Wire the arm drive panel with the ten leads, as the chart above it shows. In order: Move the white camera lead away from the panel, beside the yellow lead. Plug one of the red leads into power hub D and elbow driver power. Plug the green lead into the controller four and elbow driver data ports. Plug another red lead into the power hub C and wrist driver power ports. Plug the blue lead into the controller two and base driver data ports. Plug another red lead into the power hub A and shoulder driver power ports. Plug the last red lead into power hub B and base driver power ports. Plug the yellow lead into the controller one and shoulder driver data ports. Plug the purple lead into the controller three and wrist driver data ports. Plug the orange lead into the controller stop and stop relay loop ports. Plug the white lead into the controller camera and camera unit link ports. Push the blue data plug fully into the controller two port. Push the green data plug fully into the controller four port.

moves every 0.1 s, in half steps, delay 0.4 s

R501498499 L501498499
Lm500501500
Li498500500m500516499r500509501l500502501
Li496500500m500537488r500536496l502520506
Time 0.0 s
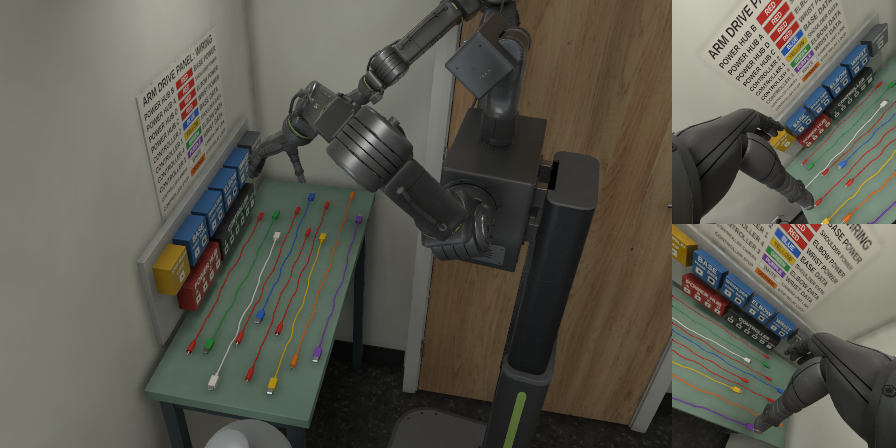C537 R507684593500600500406500533081t513490603i518589604m503589605r489590602l476588586e591603609 L472668516500600500594500467080t513510603i518411604m503411605r489410602l476412586e515607436

L504500499i496500500m501547468r502554473l505545497
Li497500500m502535463r502544457l506551473
Lr502520462l503532461
Lm501504489l502510471
Lm500501495l500500486
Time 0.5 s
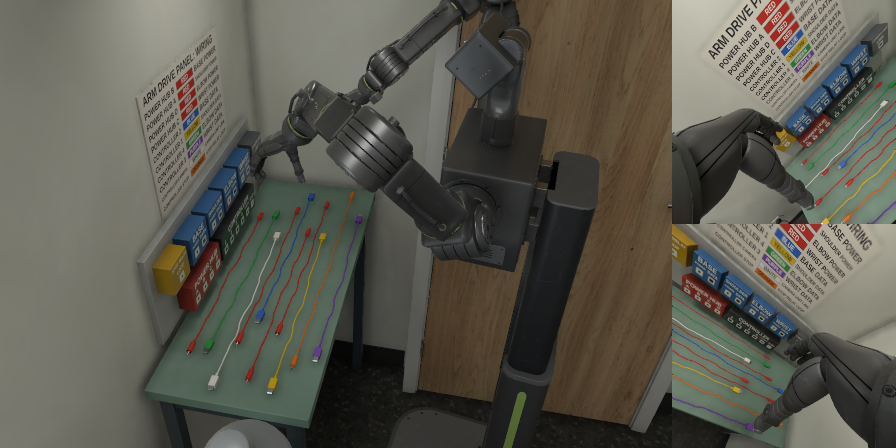C537 R507684593500600500406500533081t513490603i518589604m503589605r489590602l476588586e591603609 L472668516500600500594500467073t513510603i515411604m503439599r489435602l477425591e515607436

Lm500500496r500499496
Rm500499500 Lr500500498l500500498
Ri498500500m500484499r500491501l500498501 Lr500500498l500500499
Ri496500500m500463488r500464495l502480506 Lr500500499
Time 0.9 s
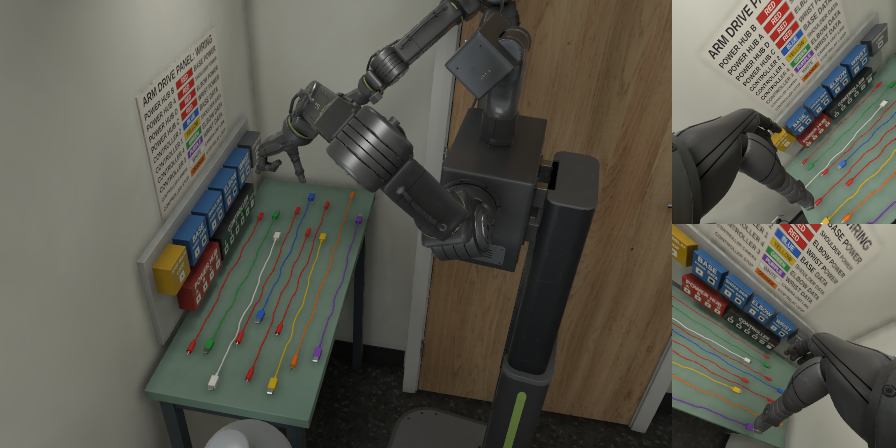C537 R507683593500600500406500533081t513490603i518589604m503589605r489590602l476588586e591603609 L472668516500600500594500467060t513511603i513411604m505464566r491467559l482467554e515607436

Ri496500500m501453468r502446473l505455497
Ri497500500m502465463r502457456l506449473
Rl503468461
Rm501496489l502490471
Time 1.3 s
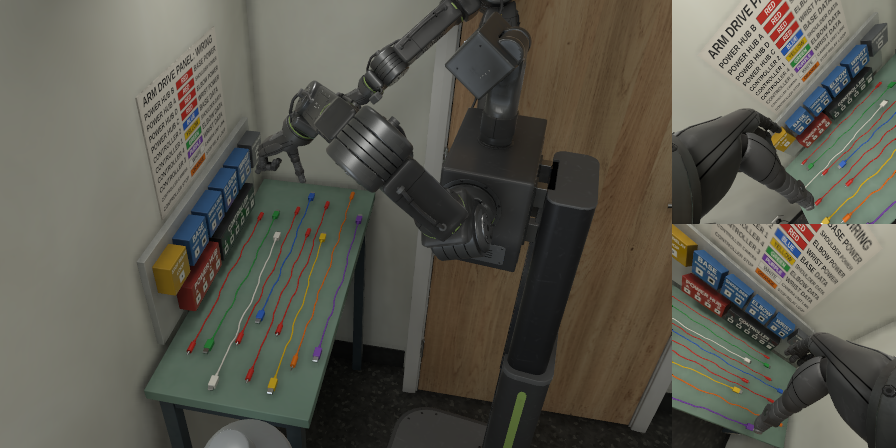C537 R507684593500600500406500533081t513490603i517589604m503579605r489584603l476586587e591603609 L472668516500600500594500467060t513511603i513411604m505464563r492467556l482468551e515607436

Rm500499495l500500486
Rm500500496r500500496
Rr500500498l500500498 B499501504
Rr500500498l500500499 B498502513
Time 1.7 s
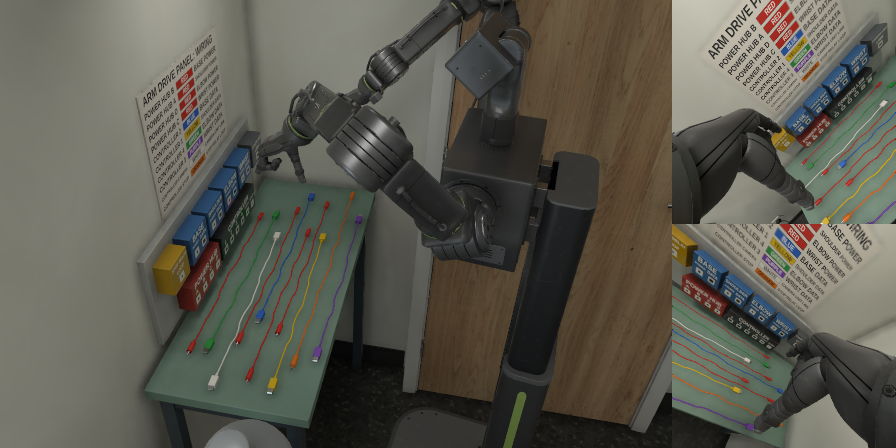C537 R507683593500600500406500533060t513489603i513589604m505536567r491533560l482532555e591603609 L472668516500600500594500467060t513511603i513411604m505464563r491467556l482468550e515607436

Rr500500499 B496504526
B494506540
R503498494 B491508552
Rr500501499 B490509562
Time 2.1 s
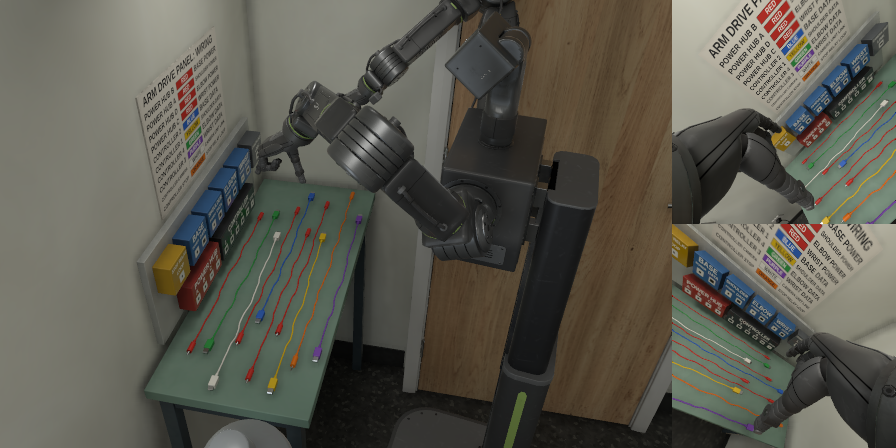C537 R507684592500600500405500532061t513489603i513589604m505536563r491533557l482532551e590603609 L472668515500600500595500468060t513511603i513411604m505464563r491467556l482468550e516607436

L503498494 B489511569
B488512574
B487512577
B486511578
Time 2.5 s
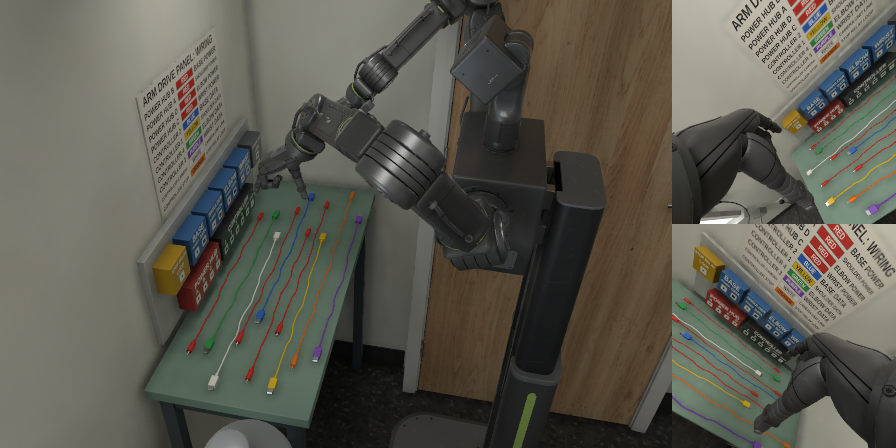C537 R499684577500600500402500520061t513489603i513589604m505536563r491533556l482532550e581603606 L474668497500600500598500480060t513511603i513411604m505464563r491467556l482468550e525607425

B487511575
B488511570
B490510563
B491508554
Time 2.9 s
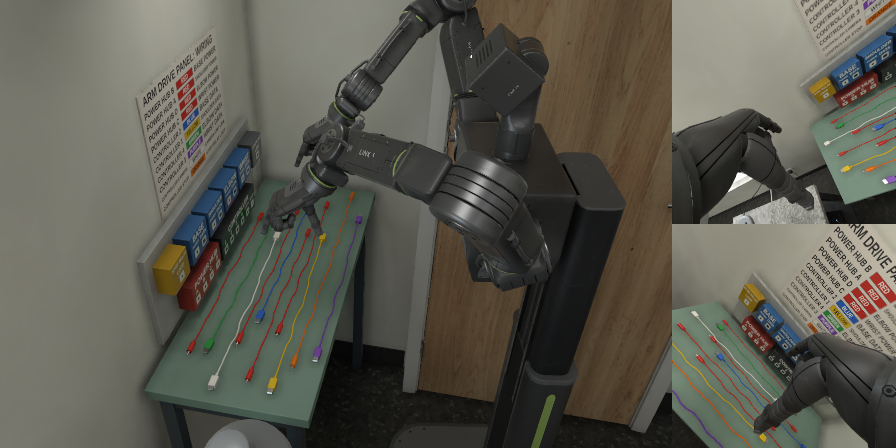C537 R490684549500600500400500498061t513489603i513589604m505536563r491534555l482532550e565603595 L483668465500600500600500502060t513511603i513411604m505464563r491467556l482468550e548607407

B493506543
R501500504 B495505530
B498503516
hold
